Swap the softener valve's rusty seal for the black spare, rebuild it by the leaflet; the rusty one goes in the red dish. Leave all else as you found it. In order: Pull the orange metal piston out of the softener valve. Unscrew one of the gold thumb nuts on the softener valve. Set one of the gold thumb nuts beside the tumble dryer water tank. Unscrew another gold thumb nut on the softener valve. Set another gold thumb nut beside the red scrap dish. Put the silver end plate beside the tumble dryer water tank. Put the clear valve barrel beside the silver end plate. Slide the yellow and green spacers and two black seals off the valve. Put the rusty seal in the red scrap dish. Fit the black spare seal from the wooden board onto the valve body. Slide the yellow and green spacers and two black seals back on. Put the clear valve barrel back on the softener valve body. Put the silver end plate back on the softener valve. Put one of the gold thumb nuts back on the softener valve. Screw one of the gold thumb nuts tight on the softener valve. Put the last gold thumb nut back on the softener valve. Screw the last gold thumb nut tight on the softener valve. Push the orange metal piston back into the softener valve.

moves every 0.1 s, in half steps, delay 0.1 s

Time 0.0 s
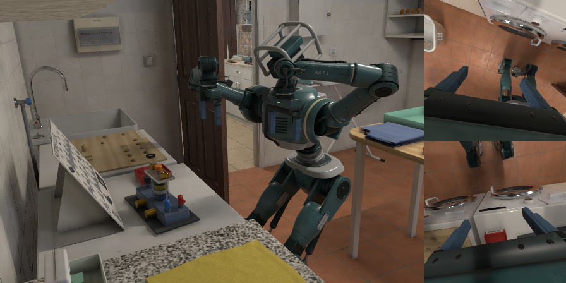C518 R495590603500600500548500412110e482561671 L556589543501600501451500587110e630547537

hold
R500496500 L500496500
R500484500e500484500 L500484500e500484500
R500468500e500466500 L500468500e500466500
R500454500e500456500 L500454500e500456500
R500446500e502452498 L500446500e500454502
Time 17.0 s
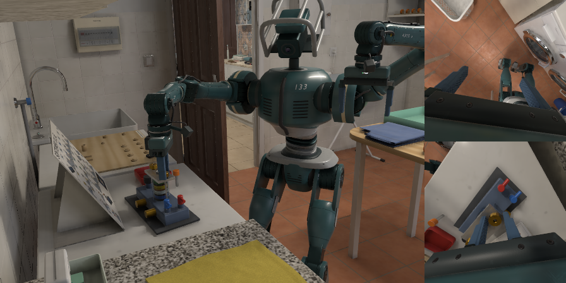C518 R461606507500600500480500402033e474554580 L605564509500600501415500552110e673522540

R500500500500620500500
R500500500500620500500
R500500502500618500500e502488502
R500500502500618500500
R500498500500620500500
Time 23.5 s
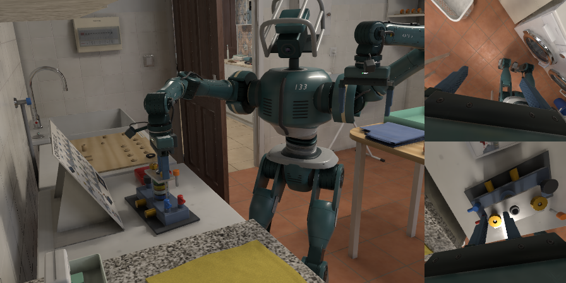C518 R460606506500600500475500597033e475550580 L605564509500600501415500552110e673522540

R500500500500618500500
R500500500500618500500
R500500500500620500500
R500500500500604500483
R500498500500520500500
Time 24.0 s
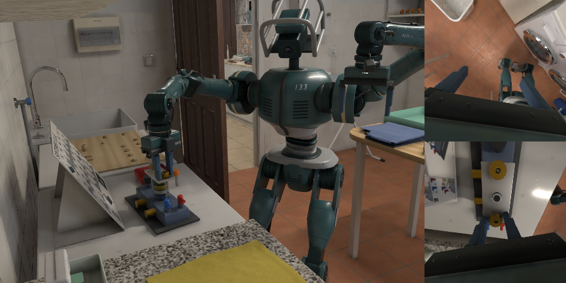C518 R460606507500600500576500565033e476549580 L605564509500600501415500552110e673522540

R500498500500430500500
R498498500500388500500
R498498500500380500500
R498498500500380500500
R498498500500380500500
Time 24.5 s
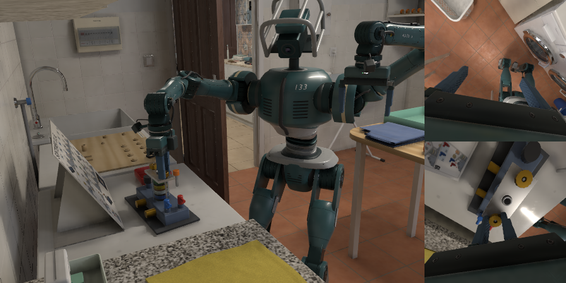C518 R460606506500600500515500599025e476550580 L605564509500600501415500552110e673522540

R498498500500380500500
R498498500500382500500e500502500
R498498500500382500500
R498500502500380500500
R498500502500380500500
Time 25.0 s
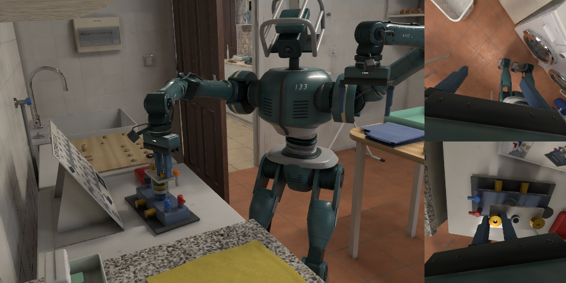C518 R461606506500600500417500556025e475551580 L605564509500600501415500552110e673522540

R498500502500382500500
R498500502498382500500
R498498502498380500500
R498498502500380500500
R498498502500380500500
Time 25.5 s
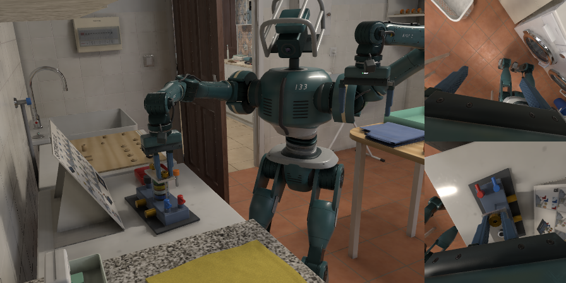C518 R462606506500600500414500450025e474553581 L605564509500600501415500552110e673522540

R498498502500380500500
R498500502500382502500e500496502
R498500502500382502500
R498500502500380502500
R496498501500380500500
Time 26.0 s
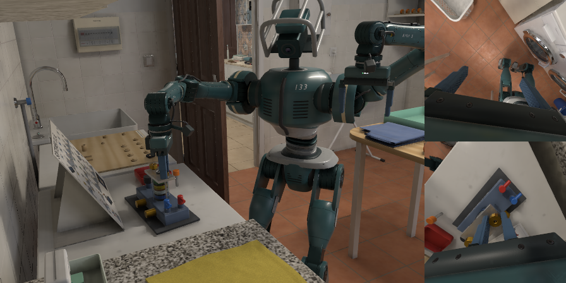C518 R462605507500600499508499400025e474553581 L605564509500600501415500552110e673522540

R496498501500380500500
R496498499500382502500
R496498499500390502500
R498498500498430500500
hold
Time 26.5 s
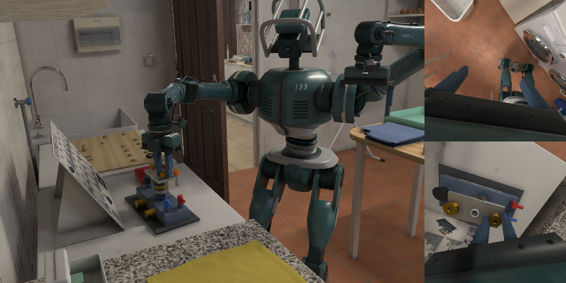C518 R461605507501600500590499457025e474555581 L605564509500600501415500552110e673522540

R498498500500496500500
hold
hold
R498498500500552502515
R498498500500602502508
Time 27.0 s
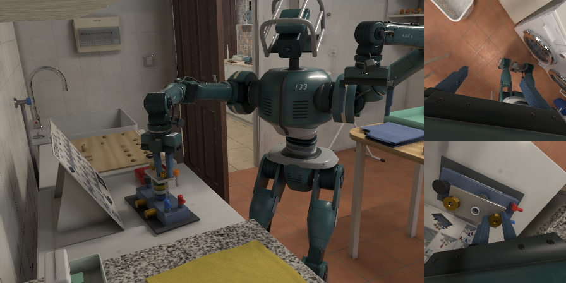C518 R461605507501600500591499458025e474555581 L605564509500600501415500552110e673522540

R500500500500618500500
R500502500500618498500
R500500500500620500500e502492500
R500500500500620500500
R502500500500618500500
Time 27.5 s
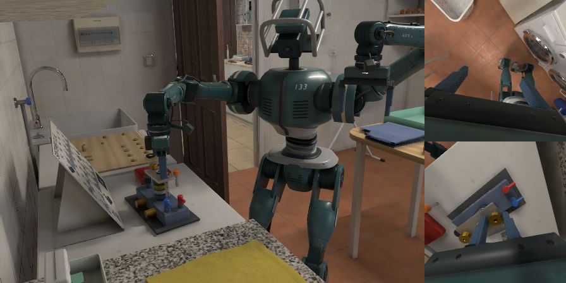C518 R461605507500600500502500400033e474554581 L605564509500600501415500552110e673522540

R500502500500620500500
R500500500500620500500
R500500500500620500500
R500500500500618500500
R500500500500618500500e504488501
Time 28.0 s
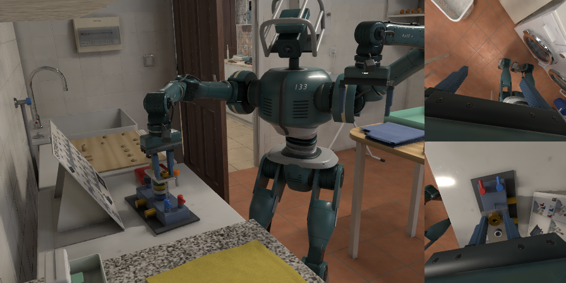C518 R461605507500600500411500455033e474553581 L605564509500600501415500552110e673522540

R500500500500620500500
R500498500500620500500
R500498500500620500500
R500500500500618500500
R500500500500618500500
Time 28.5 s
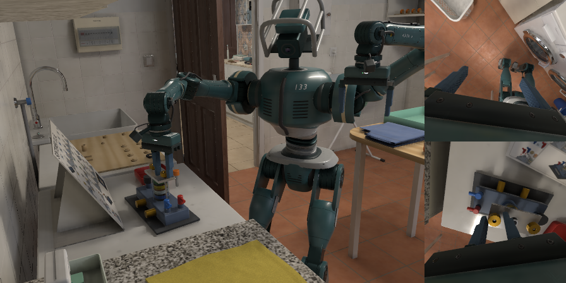C518 R461605506500600500420500560033e475551581 L605564509500600501415500552110e673522540

R500500500500620500500
R500500500500620500500
R500500500500620500500
R500500500500620500500
R500500500500618498500
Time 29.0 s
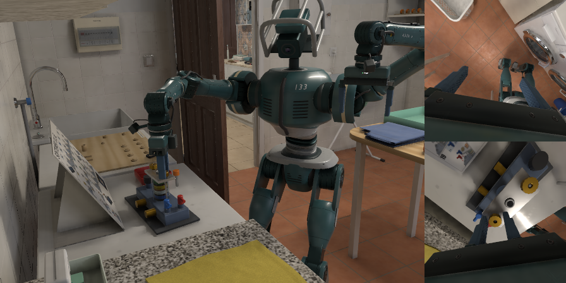C518 R460605506500600500520500598033e475550581 L605564509500600501415500552110e673522540

R500500500500618498500e507490497
R500500500500604500483
R500500500500520500500
R500500500500430500500
R500500500500388500500
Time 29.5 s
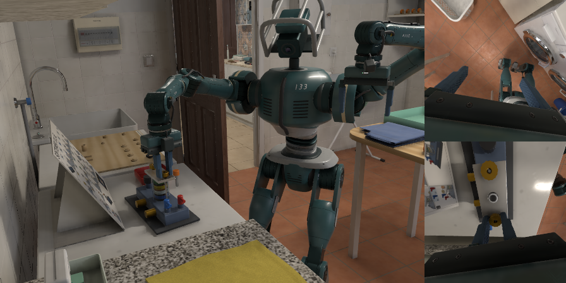C518 R460605507501600500573500569024e476548581 L606564509500600501415500552110e673522540

R500500500500380500500
R500502500500380500500
R500502500500380502490
R500502502500380502500
R500502502500380500500
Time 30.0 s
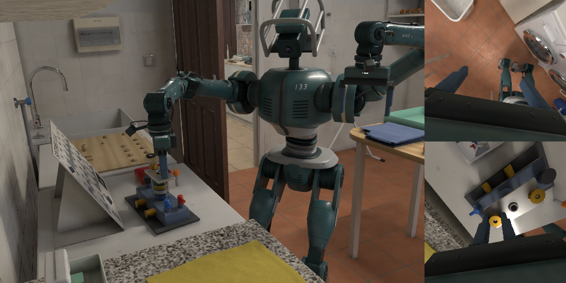C518 R461605506500600500470500595023e475550580 L605564509500600501415500552110e673522540

R502502502500382500500
R502502502500382500500
R499502504500380500500
R499502504500380500500
R499502504500380500500e500496502
